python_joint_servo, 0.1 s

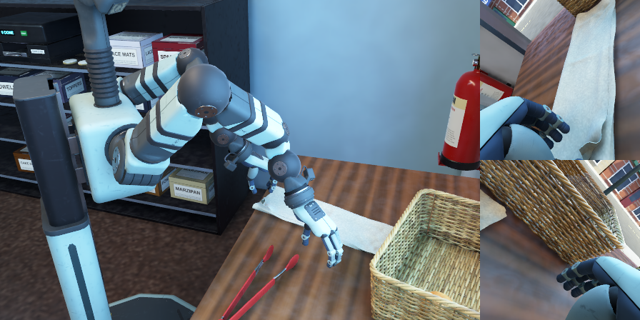R joints 162 41 -2 123 61 7 31, 387 -475 66, 1 0 -100, 31 -95 0, 70, tips 12 -2 104, 18 81 106, 3 81 105, -11 81 102. L joints 118 -21 80 92 75 12 10, 400 -175 56, 1 0 -100, -97 25 -1, 32, tips 12 -17 104, 18 -61 106, 3 -62 106, -11 -62 103. Torso joints 609. Camera -61 -1083 673, 36 81 -46, 91 -42 -4
right.servo_j([2.819, 0.710, -0.037, 2.150, 1.070, 0.127, 0.542])
right.gripper.move(0.070)
right.move_thumb(0.012, -0.002, 0.104)
right.move_index(0.018, 0.081, 0.106)
right.move_middle(0.003, 0.081, 0.105)
right.move_ring(-0.011, 0.081, 0.102)
left.servo_j([2.054, -0.363, 1.388, 1.613, 1.303, 0.216, 0.178])
left.gripper.move(0.032)
left.move_thumb(0.012, -0.017, 0.104)
left.move_index(0.018, -0.061, 0.106)
left.move_middle(0.003, -0.062, 0.106)
left.move_ring(-0.011, -0.062, 0.103)
torso.move(0.609)

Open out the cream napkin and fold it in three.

right.move_index(0.018, 0.080, 0.106)
right.move_middle(0.003, 0.080, 0.105)
right.move_ring(-0.011, 0.080, 0.102)
left.servo_j([2.042, -0.365, 1.374, 1.618, 1.294, 0.229, 0.184])
